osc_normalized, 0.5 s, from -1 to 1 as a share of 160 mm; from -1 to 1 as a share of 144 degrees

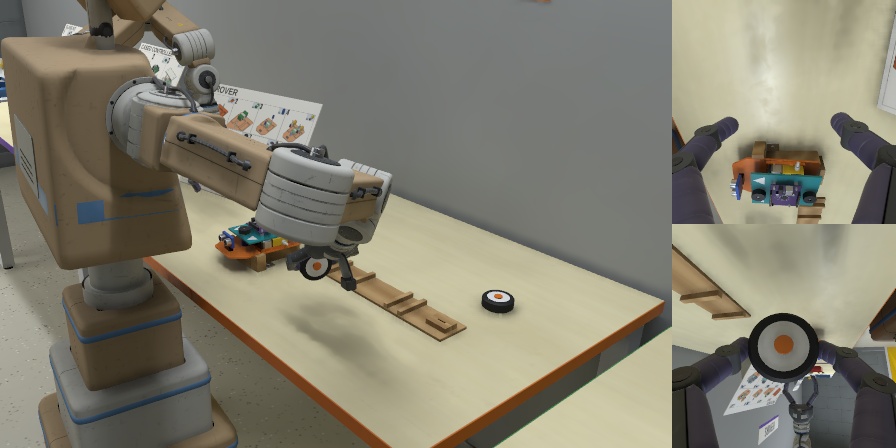R 296 -235 106, 13 73 -67, -99 17 0, 52, tips 0 -35 145, 0 34 146. L 300 237 118, 2 -14 -99, 98 18 0, 82, tips 0 50 146, 0 -49 146. Base. Camera -231 -1140 613, 49 78 -38, 85 -53 1

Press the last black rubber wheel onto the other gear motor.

[0.001, -0.016, -0.003, 0.000, 0.001, 0.000, 0.40, 0.000, 0.000, 0.000, 0.000, 0.000, 0.000, -0.004, -0.017, 0.006, 0.001, 0.000, 0.000, -0.30, 0.000, 0.000, 0.000, 0.000, 0.000, 0.000, -0.074, -0.494, -0.073]
